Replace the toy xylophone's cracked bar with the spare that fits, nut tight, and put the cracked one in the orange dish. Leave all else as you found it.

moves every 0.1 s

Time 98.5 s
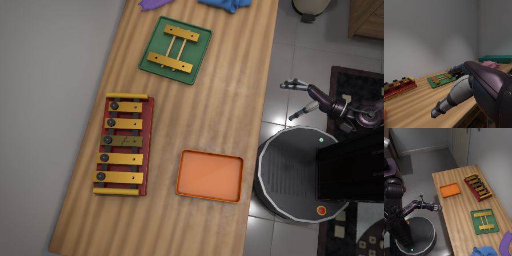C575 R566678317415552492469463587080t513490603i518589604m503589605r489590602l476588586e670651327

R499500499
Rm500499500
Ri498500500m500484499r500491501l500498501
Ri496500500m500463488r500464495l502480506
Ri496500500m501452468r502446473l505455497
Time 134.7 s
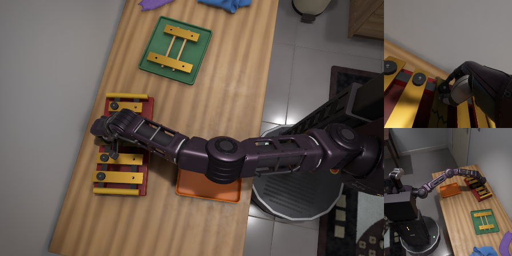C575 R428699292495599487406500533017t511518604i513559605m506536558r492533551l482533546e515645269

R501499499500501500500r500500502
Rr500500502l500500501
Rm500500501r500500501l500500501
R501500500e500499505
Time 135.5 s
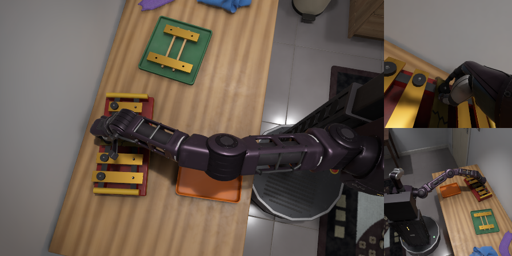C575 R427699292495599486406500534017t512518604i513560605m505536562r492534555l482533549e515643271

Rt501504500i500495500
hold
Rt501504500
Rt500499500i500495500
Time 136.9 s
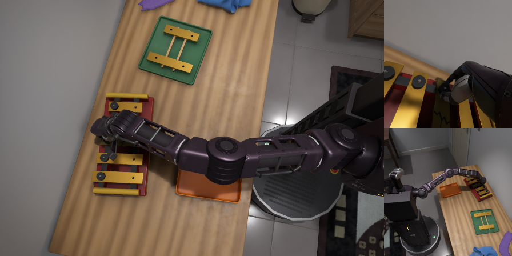C575 R427700292492598483409500541010t511523604i513554605m505536555r492534550l482534545e515645268

Re500508492
Rt507534484m500501498r500501498l500501498
hold
hold
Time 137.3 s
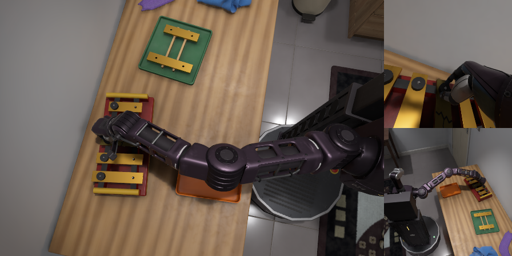C575 R428699292490598482410499545010t511523604i513554605m505537553r492534548l482534543e515646265

R502499501500499499500t503518494i503481493
R502499501501498498500t499500500i500499500m500499501r500499501l500499501
R502499501503493497500t500498500i500502500
R501499500506489497500t500496500i500504500e498498513
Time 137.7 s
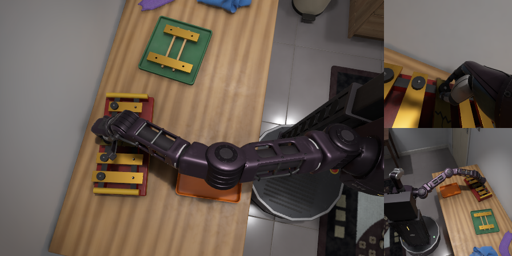C575 R428699292493598483409500541012t511521604i513556606m505536554r492534549l482534544e515647267

R501499500505491498500t500496500i500504500m500500502r500500501l500500501
R501499500t501497500i500504499m500500505r500500503l500500501
Rt501499500i500502499m500500505l501499504
Rm500500505r500499503
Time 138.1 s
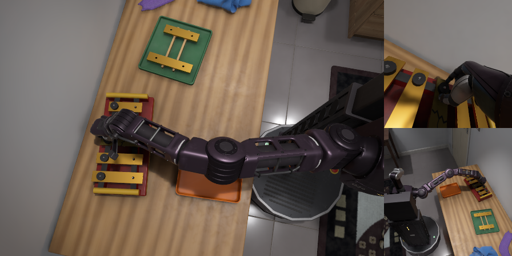C575 R428699292496599487406500534017t512518604i513560605m505536558r492533551l482533546e515645269

Rm500500504r500500502l500500503
Ri500500501r500500502l500500502
hold
R501499499r500500502l500500501
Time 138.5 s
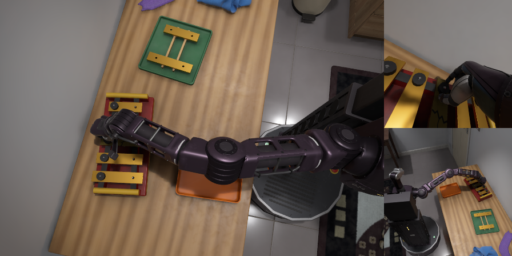C575 R428699292496599487406500534018t512518604i513561605m505536562r492533554l482533549e515645269

Ri500499500l500500501e500499504
R501500499
Rr500501501
hold
hold
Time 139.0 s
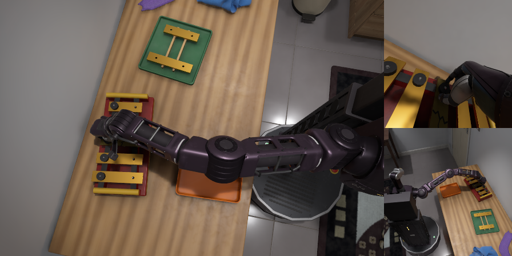C575 R427700292496599487406500534017t512518604i513560606m505536562r492534556l482533550e515645270

Rt501504501i500494500
hold
Rt501504500i500494500
Rt500501500i500496500
Rt501514496i502486495r500500499l500500499
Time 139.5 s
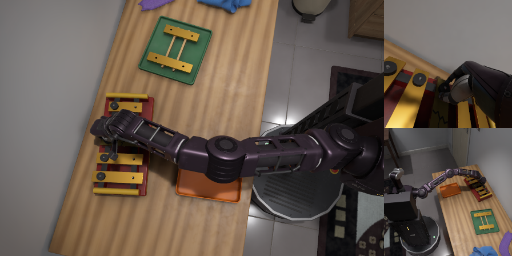C575 R427700292496599487406500534012t512521605i513555606m505536562r492534556l482533550e515645270

Rt503527490i505474488m500500498r500500497l501500498
Rt505536483i507466481m500500497
Rl501501498
Rm500500497r500500498l501500498
R501498500499501501500m500500497r500500498
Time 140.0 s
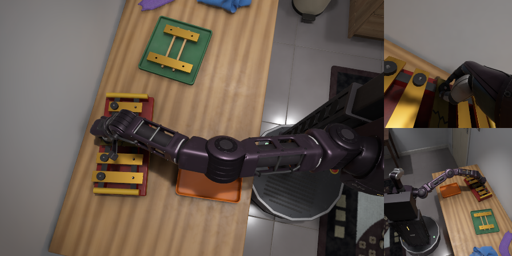C575 R427700292496599487406500534009t512523604i513554605m505536558r492534552l483533547e515645270

R502498500498505501500r500500498l500500498
R503499501496509502500e500505492
R503499501496509502500t505535483m500500497r500500498l500500498e501508489
R503498501497505502500
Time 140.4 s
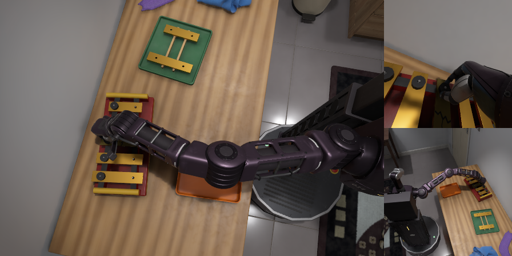C575 R428700292492598483410500543009t511523604i513554605m506536555r492534550l483533545e515646267

R503498500499502501500
Rm500501499r499501498l500501499
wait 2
R502499501t504518494i503481493
Rt500499500i500499500m500499500r501499501l500499500
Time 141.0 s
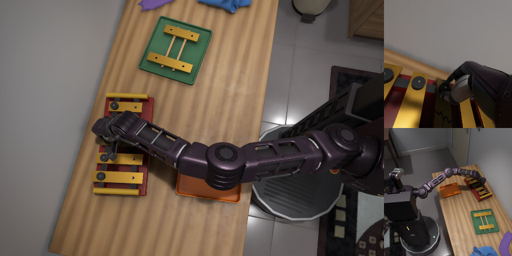C575 R428700292491598482410500543010t511523604i513555605m506537553r491535548l482534544e515646266

Rt500498500i500502500
Rt500496500i500504500
Rt501490500i500510500m500500502r500500501l500500501
Rt501489500i499513500m500500505r499500503
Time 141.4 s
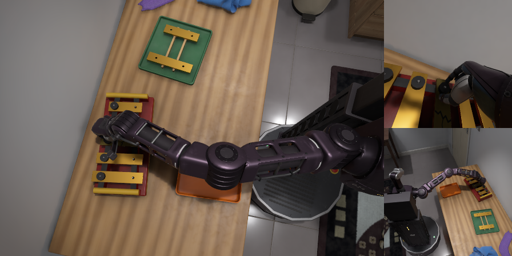C575 R428700292491598482410500544020t511516604i513562606m506536554r492534550l482533544e515646266

Rt501492500i499508500m500501506l500500503
Rt501497500i500502499m500500505r500499503l500500503
Rt501500500i500499500m500500504r500500502
Rt501501500i500499500r500500502
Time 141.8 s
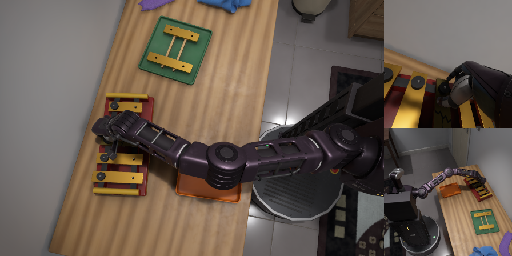C575 R428700292491598482410500544028t512511604i513567605m506536561r492533553l482533547e515646266

R502494500500499500500m500500502l500500501
R502487500500496500500r500500502l500500501
R505478499500494502500l500500501e505478507
R510472499501494507500l500500501e511461505
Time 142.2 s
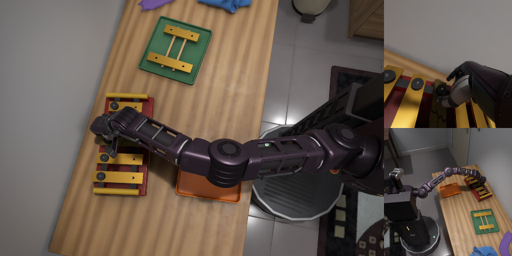C575 R428696292491598482408499540027t512512604i513567605m506536562r492533555l482533548e516642267

R517466498501494512500l501500501
R524461498502494516500l501500502
R525463499502495515500
R520471499502497511500l500500501e526457524
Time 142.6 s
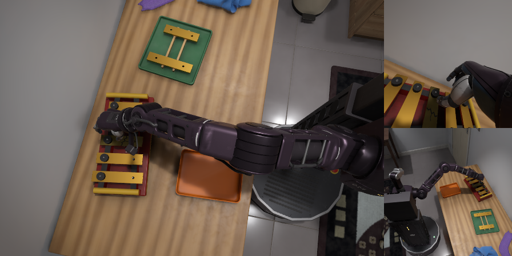C575 R435681291474595482407481532027t512512604i513567605m506536562r492533555l482533550e526618272

R513483500501498507500e516477519
R506493499501499503500e507491509
hold
hold
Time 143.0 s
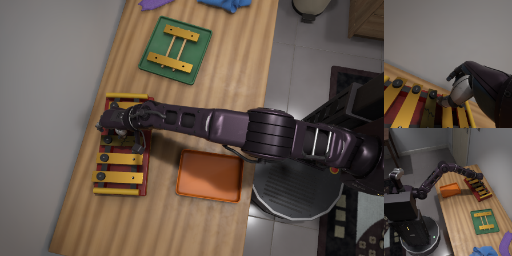C575 R438677291469593483408475531027t512512604i513567605m506536562r492533555l482533550e531612277

hold
R501500500
R501501501499501500500
R499505503498504500500e497503509
R496509504496508500500e496504519
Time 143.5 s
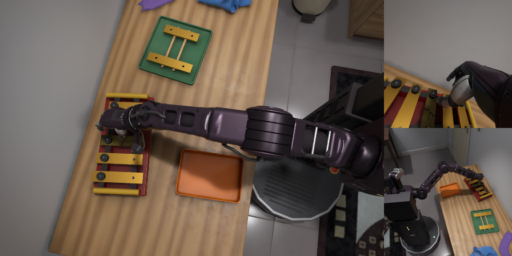C575 R437678292468593482409476534027t512512604i513567605m506536562r492533555l482533550e531612278

R493512505494512501500e495506528
R491512504492516502500e494509533
R490510502491519504500e494513537
R490505499490521505500e494517538
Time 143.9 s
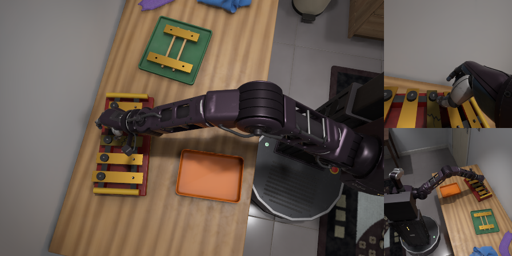C575 R433683293461590480420478556027t512512604i513567605m506536562r492533555l482533550e529615290

R489499497489522507500e493521537
R491495496488522508500e493523533
R493491497488521508500e493524527
R496489498490519507500e494522521
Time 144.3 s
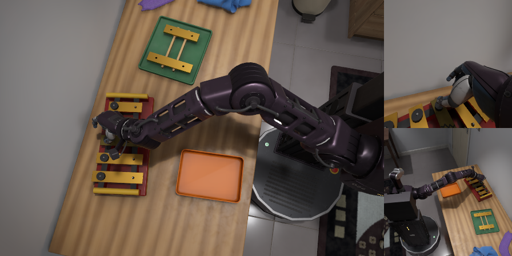C575 R429681292449583479439482577027t512512604i513567605m506536562r492533555l482533550e526623303

R498489499491516506500e495519515
R499492499494511504500e496513509
R500496499497505502500e497508504
hold
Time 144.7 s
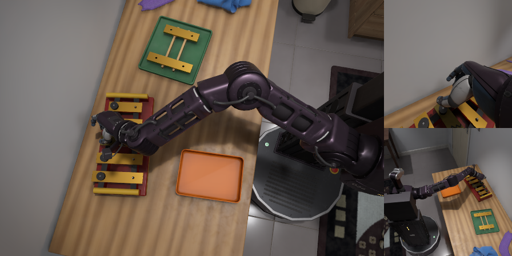C575 R428677292441578480453486587027t512512604i513567605m506536562r492533555l482533550e525628307

hold
R501500500500501500500t500501500i500499500
R502504500499505499500t500503500i500497500
R501510498498510497500t501508499i501492499m500500499r500501499l500500498
R501517497497517494500t500503500i500497500m499500500r500501500l500500499
